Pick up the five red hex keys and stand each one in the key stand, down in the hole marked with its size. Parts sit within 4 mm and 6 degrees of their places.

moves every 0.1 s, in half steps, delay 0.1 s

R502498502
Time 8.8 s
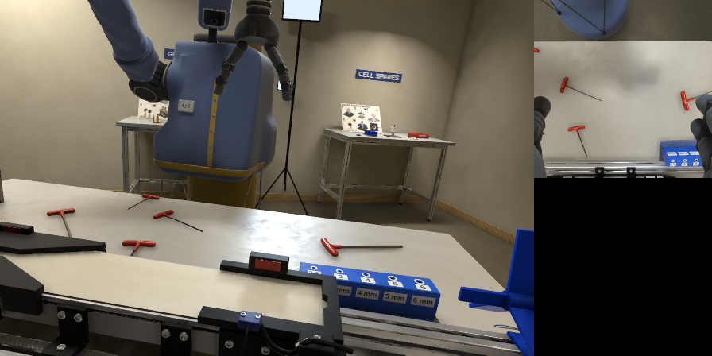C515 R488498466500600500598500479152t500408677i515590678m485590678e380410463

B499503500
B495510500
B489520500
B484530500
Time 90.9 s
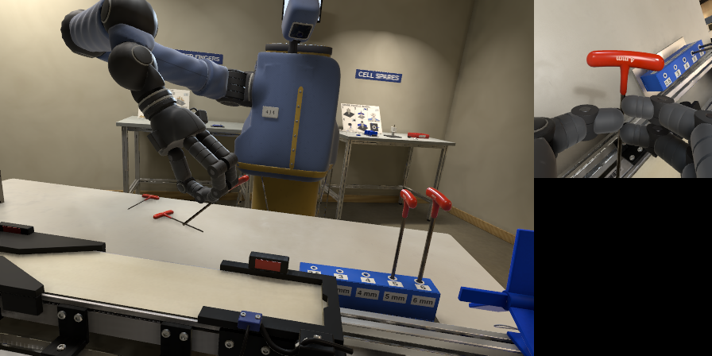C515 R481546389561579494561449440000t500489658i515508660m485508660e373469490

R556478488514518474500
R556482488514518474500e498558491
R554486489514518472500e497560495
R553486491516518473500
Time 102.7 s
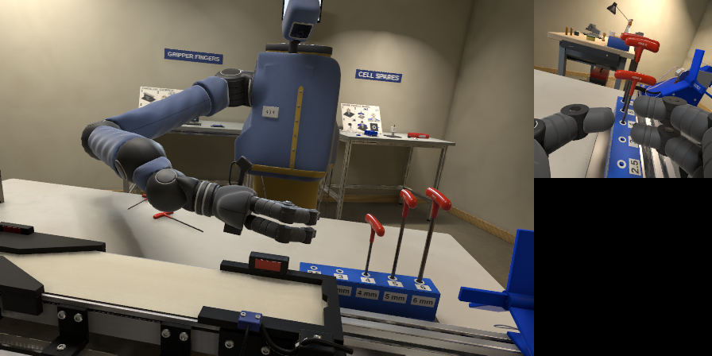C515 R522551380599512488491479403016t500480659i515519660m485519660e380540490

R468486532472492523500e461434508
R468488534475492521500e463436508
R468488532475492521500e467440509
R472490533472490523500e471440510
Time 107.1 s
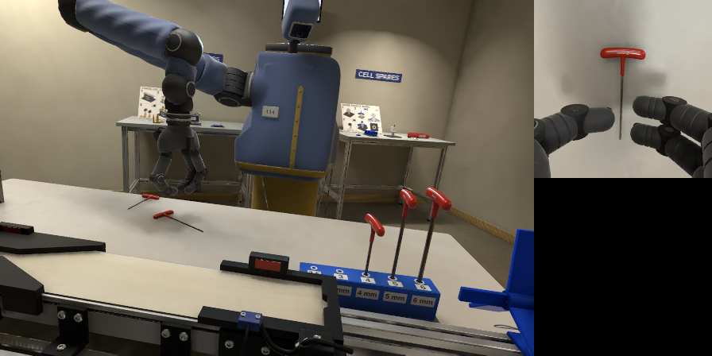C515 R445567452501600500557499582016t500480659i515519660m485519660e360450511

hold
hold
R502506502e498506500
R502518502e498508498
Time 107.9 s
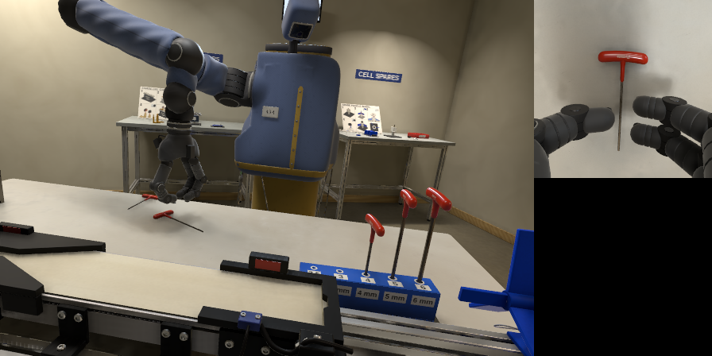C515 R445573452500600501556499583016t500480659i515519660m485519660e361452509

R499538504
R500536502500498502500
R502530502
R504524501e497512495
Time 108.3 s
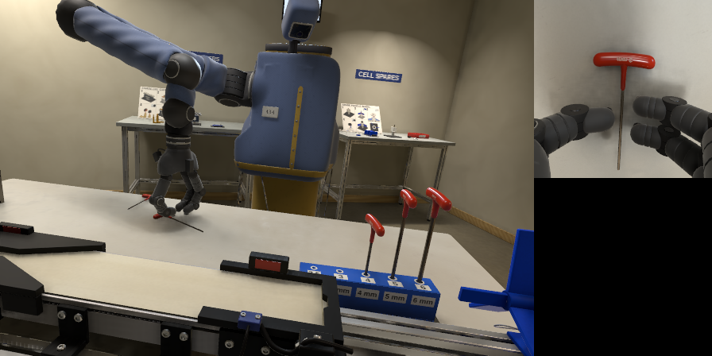C515 R445582452500600500556500583016t500480659i515519660m485519660e360458507

R502514500
R502508500
hold
hold
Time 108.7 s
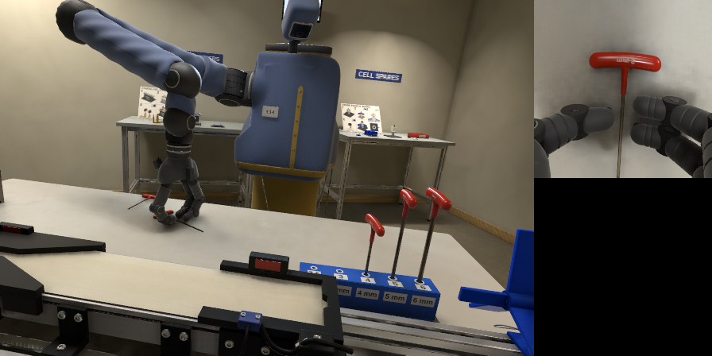C515 R445586452500600500556500583016t500480659i515519660m485519660e361460505

Rt500504500i500496500m500496500
Rt500505500i500495500m500495500
R502500502i500495500
Rt500504500i500495500m500495500
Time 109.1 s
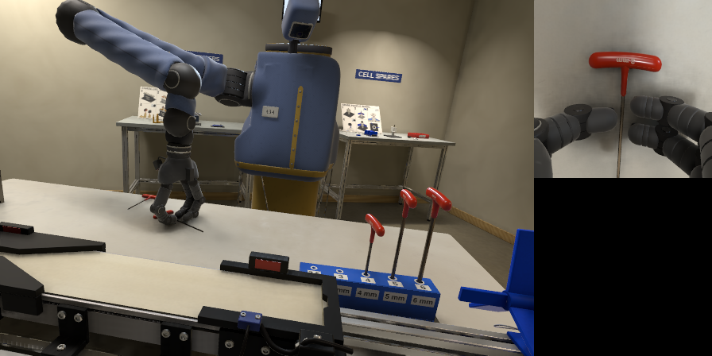C515 R445586452500600500556500583009t500484659i515515660m485515660e361460505

Rt500503500i500495500m500495500
Rt500503500i500495500
Rt500503500i500495500m500495500
Rt500504500
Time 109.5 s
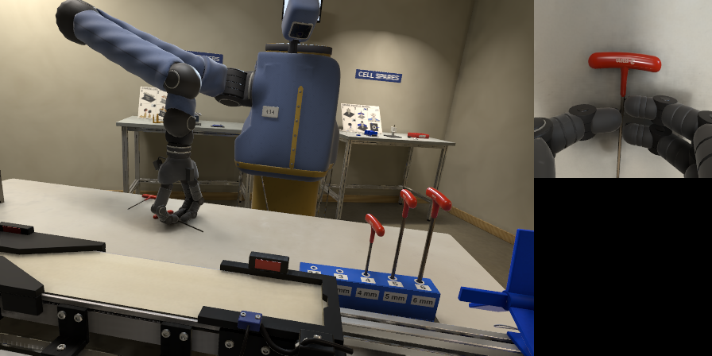C515 R445586452500600500556500583000t500488658i515510660m485510660e361460505

Rt500504500
Rt500500499i500499500m500501500
Rt500501499i500498499m500499499
Rt500501498
Rt500502499i500497499m500497499
hold
hold
Rm500498499
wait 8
R502494500
R502488500
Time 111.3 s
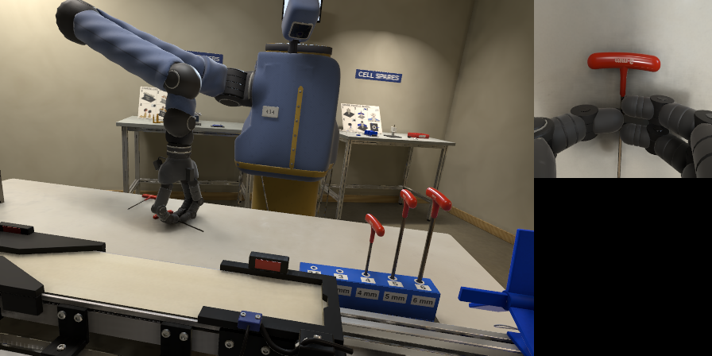C515 R445586452500600500556500583000t500489658i515508660m485508659e361460505

R502484500t500502499
R504480501t500502499
R504478501
R502478502
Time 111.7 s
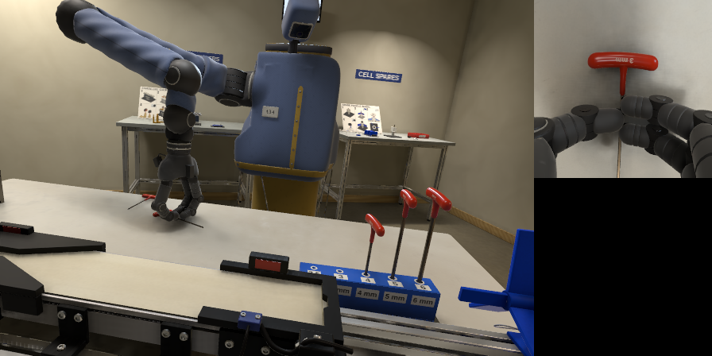C515 R445584452500600500556500583000t500489658i515507660m485507659e361458506

R502478502t500502499i500498499
R502480502t500503499
Ri500497498m500498499
Rt500504498m500497499
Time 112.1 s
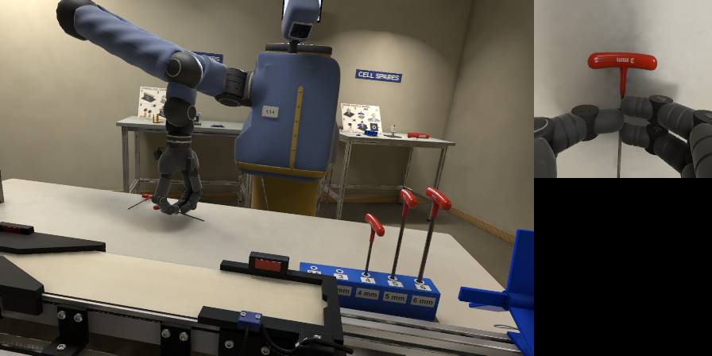C515 R445580452500600500556500583000t500490658i515507660m485507659e360456507

Ri500496498
hold
R504496501
R507492497498504498500
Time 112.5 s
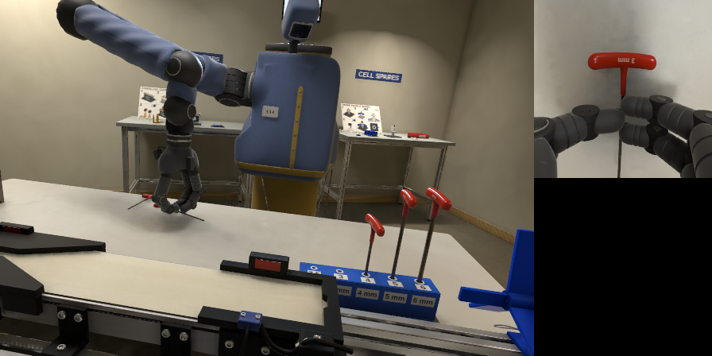C515 R445579452500600500556500583000t500490658i515507660m485507660e360456507

R510486492499508494500
R515480487502514490500
R520476484503518488500
R525472479501522486500e489502512
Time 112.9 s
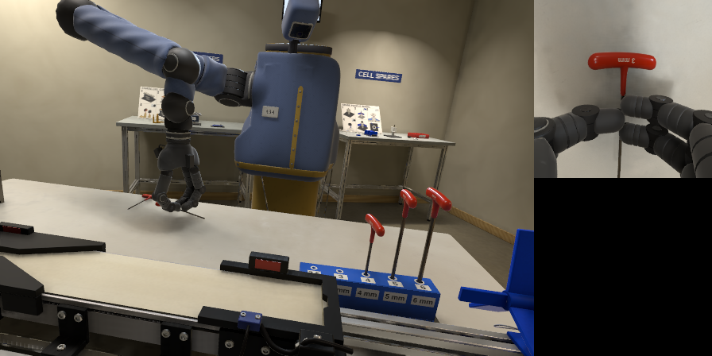C515 R447577450504600500561497580000t500490658i515507660m485507660e359457508

R530464474502526482500
R533462470504528480500
R533464470504526480500
R533466470504526480500
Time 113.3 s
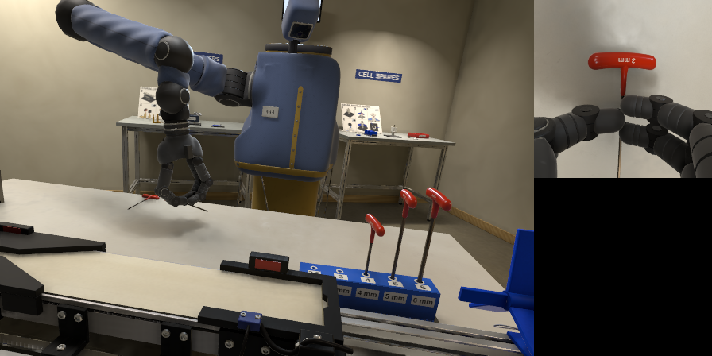C515 R453570445516599501573488567000t500490658i515507660m485507660e358457510

R532468474507528479500
R532468474507528479500
R532466474507526479500
R530468474507526479500
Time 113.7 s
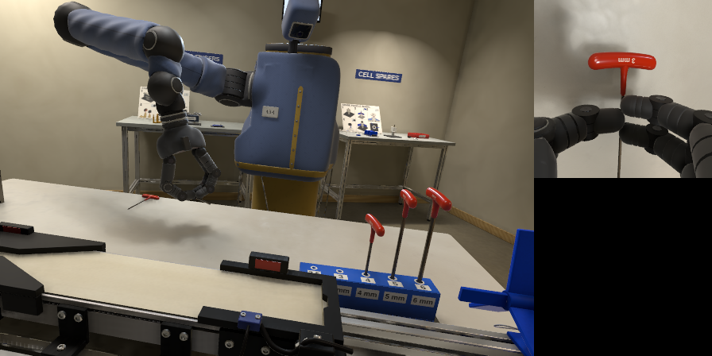C515 R460564438531595500583473549000t500490658i515507660m485507660e355461511

R533470472507526479500e488522508
R534472475509526479500
R534472475509524477500
R532474474509524477500
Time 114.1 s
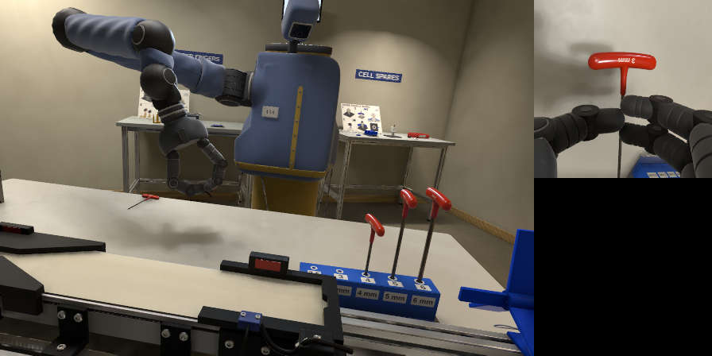C515 R467557432544590499586458531000t500490658i515507660m485507660e354465512

R530472474511524478500
R530476474511524478500
R533478472511524478500
R532478474513524478500
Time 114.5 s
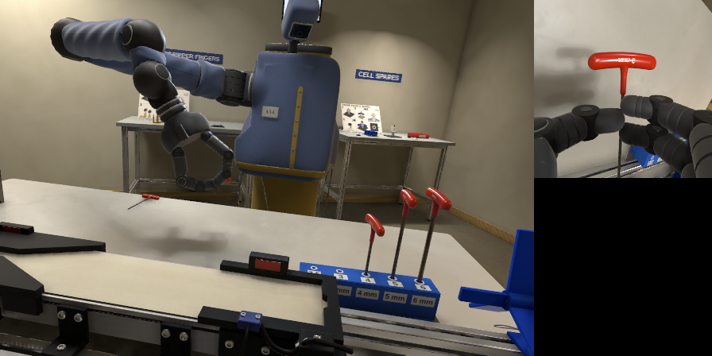C515 R474552426558581496581443511000t500490658i515507660m485507660e352472512

R532480474513524476500
R534482475513524476500e491542502
R535482473513522478500
R535482473513522478500
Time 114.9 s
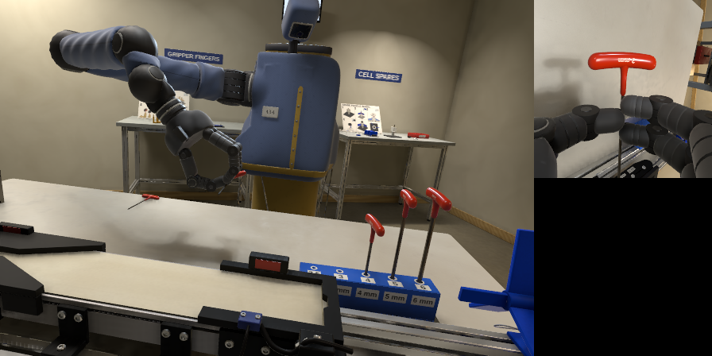C515 R481547420569572493571430490000t500490658i515507660m485507660e351480511

R534484475515522477500
R532486476515522477500
R534486477515522477500
R536486477515520477500
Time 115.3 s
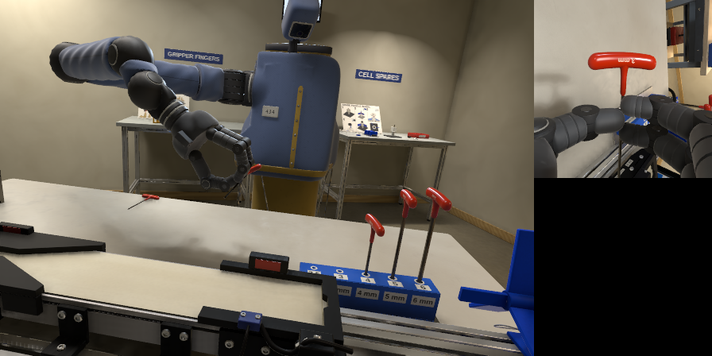C515 R489544413579561489556422471000t500490658i515507660m485507660e351489510

R534486475517520477500
R535488473517520477500e505548495
R535490473517520477500e506544491
R535492473517518477500
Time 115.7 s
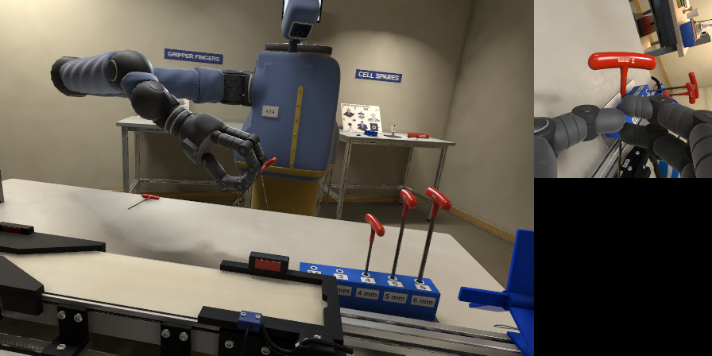C515 R496541407586549484537420453000t500490658i515507660m485507660e352499508

R535492473519518478500
R535494473519518478500
R533498472519518478500
R532500474519516478500
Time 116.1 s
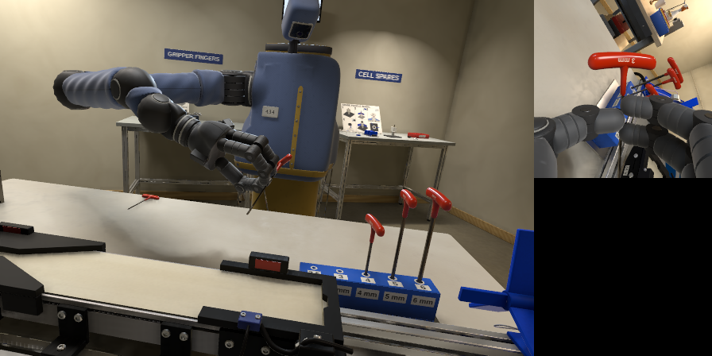C515 R504540401590538478517424438000t500490658i515507660m485507660e355509505

R532498474521516478500
R537496473522514476500
R535498473521514478500
R534500475521514478500e523548489
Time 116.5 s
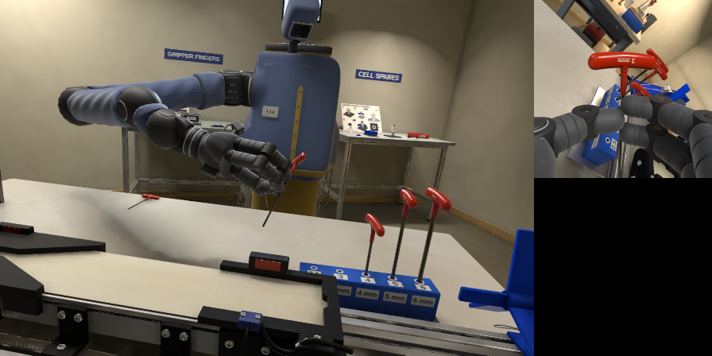C515 R510539394593526473497434425000t500490658i515507660m485507660e360521503

R534500477521514478500
R534500475523514478500
R536502475523512478500
R534504475523510479500
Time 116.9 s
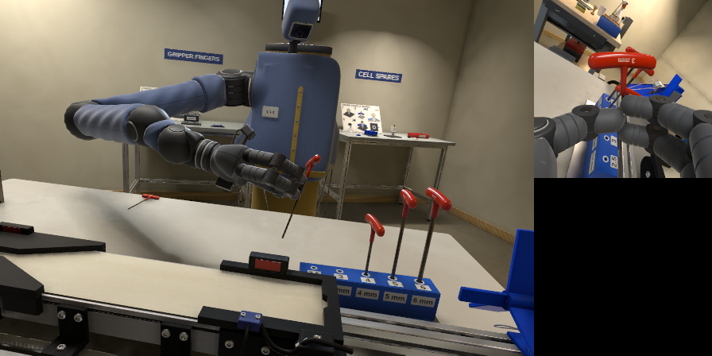C515 R518540388593517468480450416000t500490658i515507660m485507660e365530500

R534504475523510479500
R534504475525510479500
R536504475525510481500e536544487
R534504475525508481500e536540487
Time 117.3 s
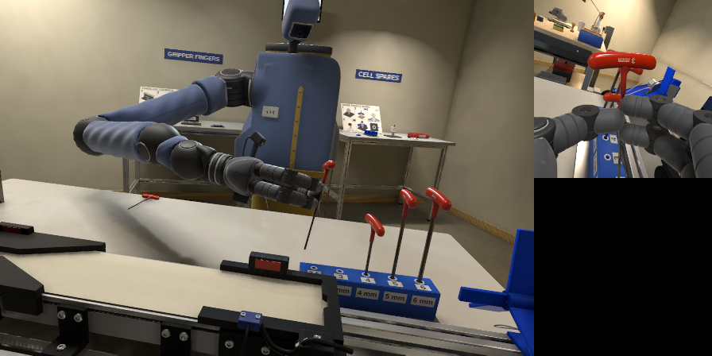C515 R525541382593509464468471410000t500490658i515507660m485507660e373541497

R534504475523506480500e539542488
R531504478520506482500e537540492
R526504483518506485500
R519502488513504488500
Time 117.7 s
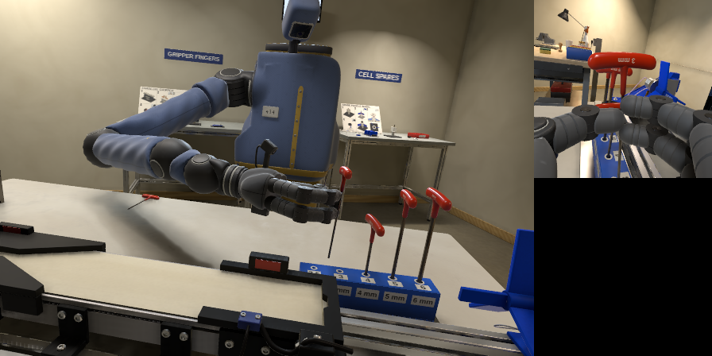C515 R532542376592502461461492408000t500490658i515507660m485507660e381549494

R514502491510502492500t500503499i500496497m500496498
R509500496
hold
hold
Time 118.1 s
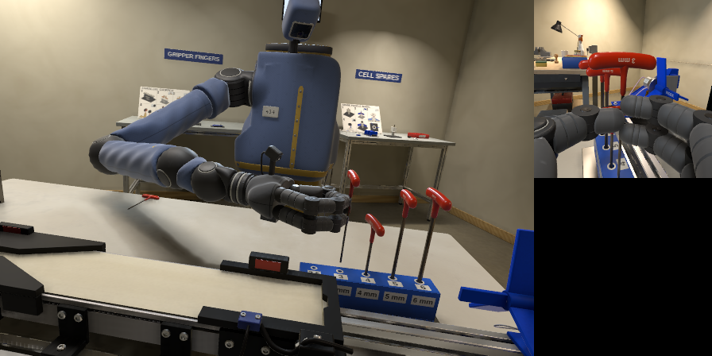C515 R534543374591500459459502409000t500490658i515507660m485507660e385553493

hold
R502502498499502504500
R503506497499502506500
R503504497
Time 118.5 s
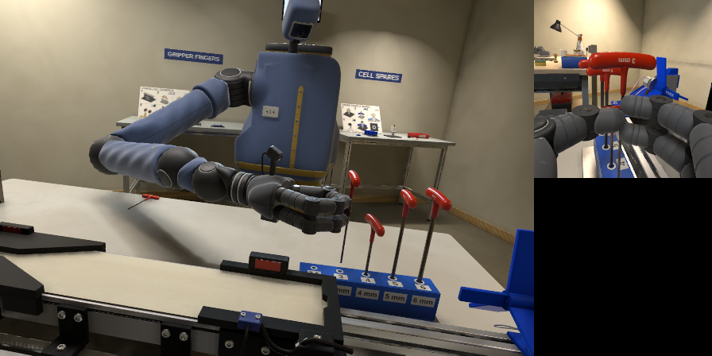C515 R534543374591501459458501409000t500490658i515507660m485507660e385553493

R504504499
R503504503
R502504502
hold
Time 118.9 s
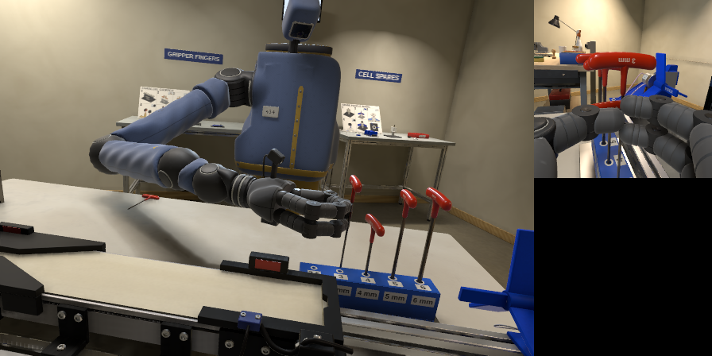C515 R535545373591502458458500409000t500490658i515507660m485507660e385553493

R504500501
R504500501
hold
hold
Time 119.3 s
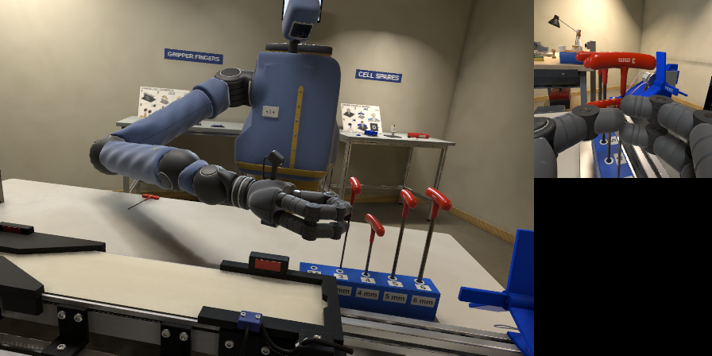C515 R535546373591502458458500409000t500490658i515507660m485507660e385553493

hold
R503498503
R503500505
hold
R502500502
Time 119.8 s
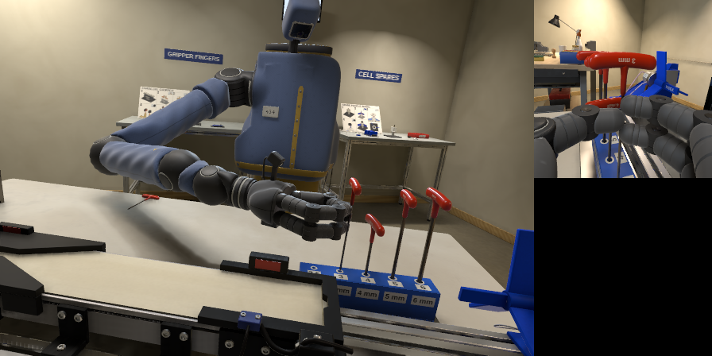C515 R535546373591502458458500409000t500490658i515507660m485507660e385553493

R504500501
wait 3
R502498502
hold
R502500502
R502502502
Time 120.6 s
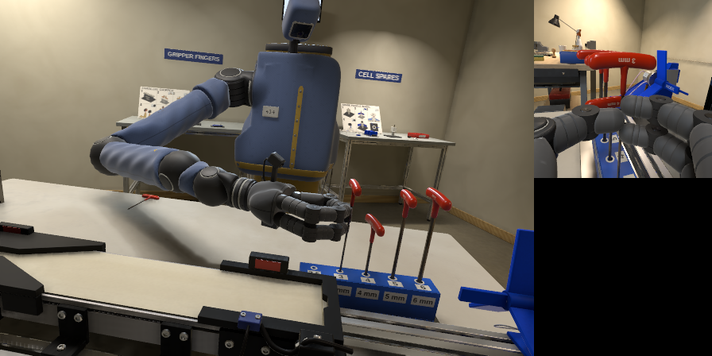C515 R535546373591502458458500409000t500490658i515507660m485507660e385554493

R502504502
R502504502
hold
hold
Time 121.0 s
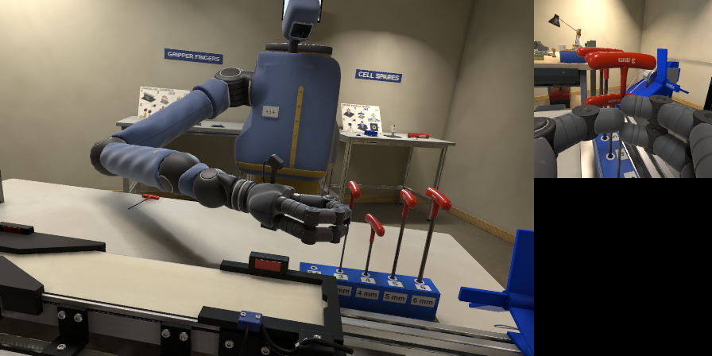C515 R535548374591502458458500409000t500490658i515507660m485507660e385554493

R502498500
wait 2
R502500502
R502504500
R502508500m500496497
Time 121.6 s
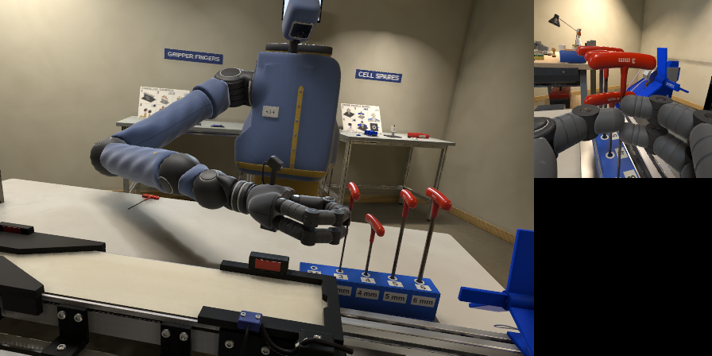C515 R535548373591502458458500409000t500490658i515507660m485507660e385554493

R504508501
R502510502e500500498
R502510502
R502512502
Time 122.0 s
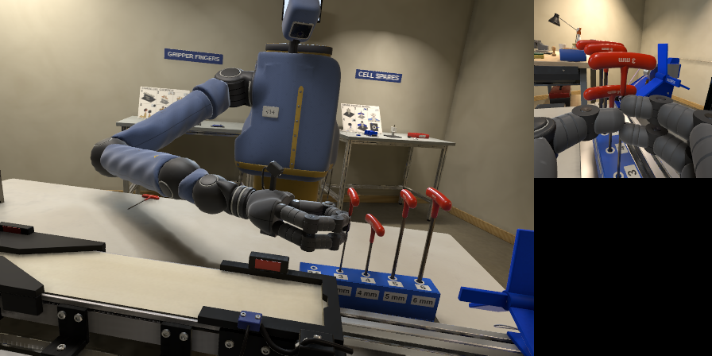C515 R535551373591502458458500409000t500490658i515507660m485507660e385555494

R502514500
R502514500
R502514500
R504514501
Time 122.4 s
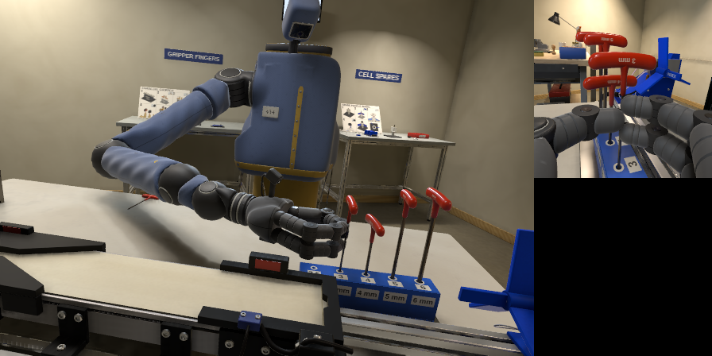C515 R535554373591502458458500409000t500490658i515507660m485507660e386556494

R504512501
R502510500
R502510502
R502510502
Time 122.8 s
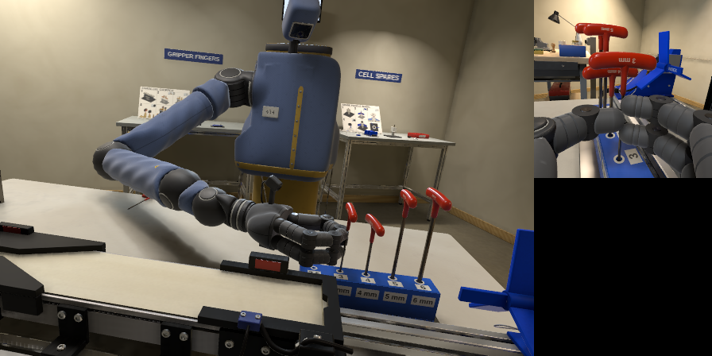C515 R535557373591502458458500409000t500490658i515507660m485507660e386558495

R502510500
R502506500
R502504500
hold
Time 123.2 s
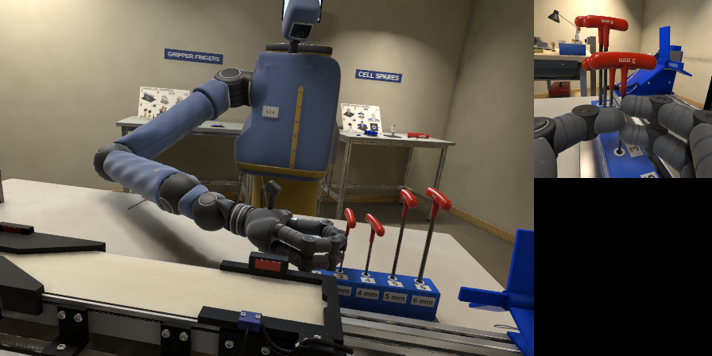C515 R535559373591502458458500409000t500490658i515507660m485507660e387559495

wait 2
Rt500501500i500498499m500498499
Rt500500501i500499500m500499500
Rt500498500i500502500m500502500
Rt500497500i500503500m500503500
Rt500495500i500505500m500505500
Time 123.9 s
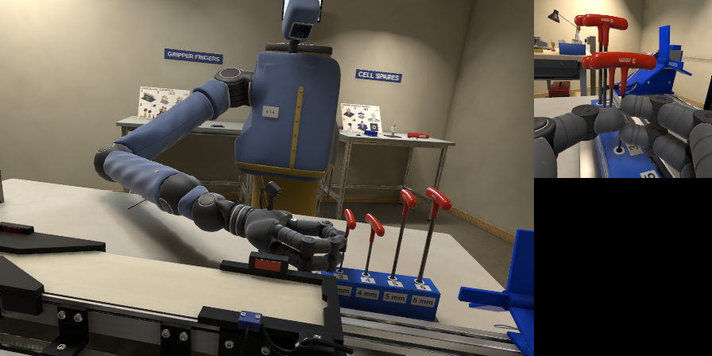C515 R535560373591502458458500409000t500490659i515507660m485507660e387559495

Rt500492500i500510500m500509500
R502498502i500509500m500509500
hold
Rt500498500
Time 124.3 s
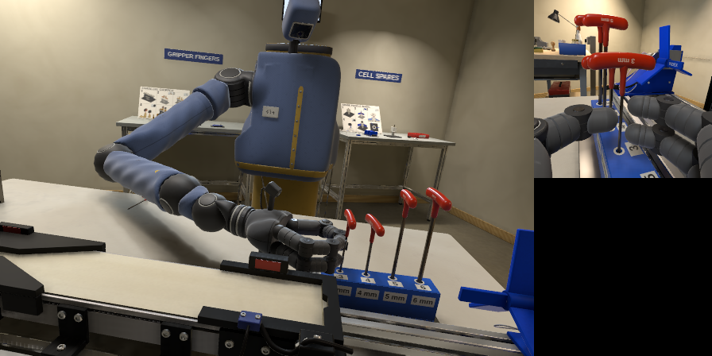C515 R535560373591502458458500409011t500482658i515515660m485515660e387559495

hold
hold
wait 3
R497494505
R483488511
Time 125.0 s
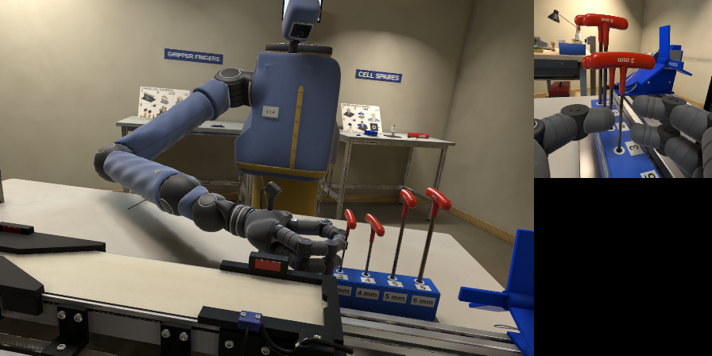C515 R535560373591502458458500409016t500480658i515518660m485518660e387559495

R470482516e472488514
R463480520e465484519
R460478522
R458476522
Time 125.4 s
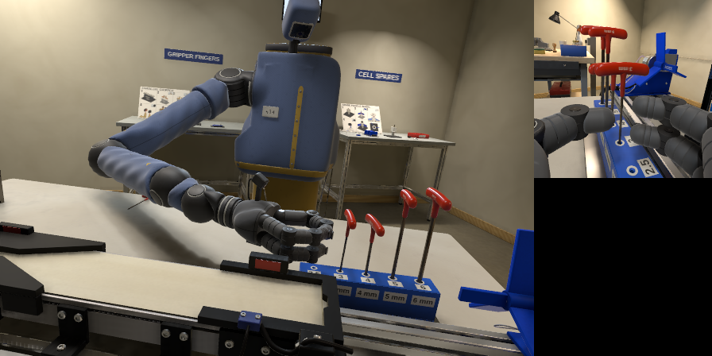C515 R528556377591502458458500409016t500480658i515518660m485518660e381557499

R461476520
R468482515
R479488510
R493492505500498500500
